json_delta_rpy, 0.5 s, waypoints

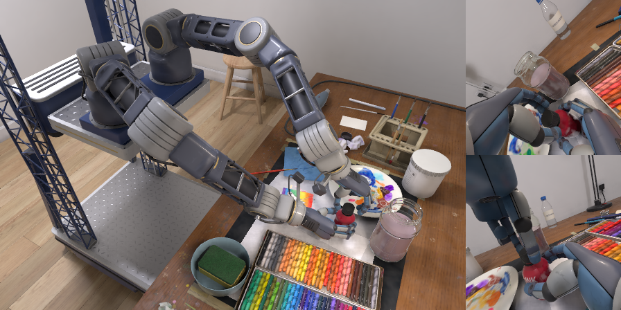R 897 -93 38, 54 77 -34, 82 -58 1, 39, tips 13 13 105, 20 64 105, 6 65 105, -9 36 47. L 899 -91 85, 0 0 -100, -94 -34 0, 37, tips 13 -14 104, 20 -65 105, 5 -64 105, -8 -33 55. Camera 914 -693 734, -37 65 -67, 87 49 -1

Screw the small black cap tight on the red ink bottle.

{"right": {"position": {"x": -0.6, "y": 1.0, "z": -3.4}, "rotation": {"roll": -0.2, "pitch": 0.3, "yaw": -0.4}, "grip": 0.30, "thumb": {"thumb_x": 0.6, "thumb_y": 35.8, "thumb_z": -11.2}, "index": {"index_x": -2.3, "index_y": -17.3, "index_z": -4.2}, "middle": {"middle_x": -1.9, "middle_y": -18.7, "middle_z": -6.1}, "ring": {"ring_x": 0.0, "ring_y": -0.9, "ring_z": -0.1}}, "left": {"position": {"x": 0.4, "y": -0.1, "z": -0.6}, "grip": 0.34, "thumb": {"thumb_x": 0.0, "thumb_y": -4.0, "thumb_z": 0.0}, "index": {"index_x": 0.0, "index_y": 6.1, "index_z": 0.0}, "middle": {"middle_x": 0.0, "middle_y": 4.0, "middle_z": 0.0}, "ring": {"ring_x": 0.0, "ring_y": 0.1, "ring_z": -0.8}}}
